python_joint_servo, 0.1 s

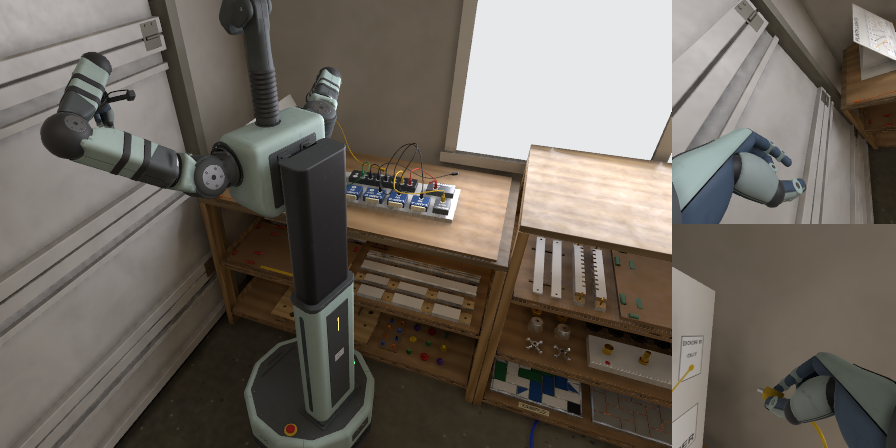R joints 111 58 13 62 20 33 2, 531 -725 224, 42 -38 -82, 20 -84 50, 1, tips 14 30 105, 13 49 106, 5 38 52, -8 36 47. L joints 163 56 56 114 69 -25 -49, 435 244 502, 0 0 -100, -93 36 0, 11, tips 13 -23 105, 13 -56 105, 5 -36 62, -8 -34 55. Torso joints 840. Base. Camera -792 718 996, 53 -61 -58, -77 -64 -3
right.servo_j([1.938, 1.004, 0.223, 1.079, 0.353, 0.568, 0.034])
right.gripper.move(0.001)
right.move_thumb(0.014, 0.030, 0.105)
right.move_index(0.013, 0.049, 0.106)
right.move_middle(0.005, 0.038, 0.052)
right.move_ring(-0.008, 0.036, 0.047)
left.servo_j([2.852, 0.974, 0.982, 1.988, 1.213, -0.442, -0.864])
left.gripper.move(0.011)
left.move_thumb(0.013, -0.023, 0.105)
left.move_index(0.013, -0.056, 0.105)
left.move_middle(0.005, -0.036, 0.062)
left.move_ring(-0.008, -0.034, 0.055)
torso.move(0.840)
base.move(0.000, 0.000, 0.000)

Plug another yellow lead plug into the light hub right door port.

right.servo_j([2.103, 1.044, 0.174, 1.229, 0.488, 0.596, -0.057])
right.gripper.move(0.000)
right.move_thumb(0.014, 0.042, 0.100)
right.move_index(0.015, 0.037, 0.101)
left.servo_j([2.849, 0.975, 0.981, 1.991, 1.210, -0.438, -0.863])
left.move_thumb(0.014, -0.022, 0.104)
torso.move(0.841)
